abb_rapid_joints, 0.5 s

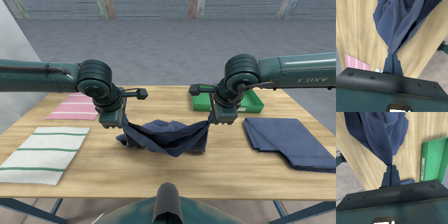R joints 113 44 -110 121 -95 73 -12, 439 -152 1015, 31 1 -95, 95 -1 31, 2. L joints 110 44 -108 123 81 -76 -10, 433 150 1009, 33 0 -95, -95 -1 -33, 2. Torso joints 408. Base. Head 0 42. Camera 113 0 1342, 74 0 -67, 0 -100 0
T_ROB_R: MoveAbsJ [113.2,43.7,-110.5,121.0,-95.3,73.3,-12.1], vmax, fine, tool0;
T_ROB_R: g_MoveTo 1.9;
T_ROB_L: MoveAbsJ [109.9,44.2,-107.6,123.2,81.1,-75.5,-9.6], vmax, fine, tool0;
T_ROB_L: g_MoveTo 2.2;
Set_torso [407.6];
Set_base [0.0,0.0,0.0];
Set_head [-0.1,42.1];

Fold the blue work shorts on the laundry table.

T_ROB_R: MoveAbsJ [120.0,42.6,-106.0,120.2,-93.5,77.1,-12.0], vmax, fine, tool0;
T_ROB_R: g_MoveTo 3.3;
T_ROB_L: MoveAbsJ [117.6,46.5,-103.8,121.0,84.5,-78.8,-15.1], vmax, fine, tool0;
T_ROB_L: g_MoveTo 0.0;
Set_torso [409.1];
Set_base [-0.1,0.0,0.0];
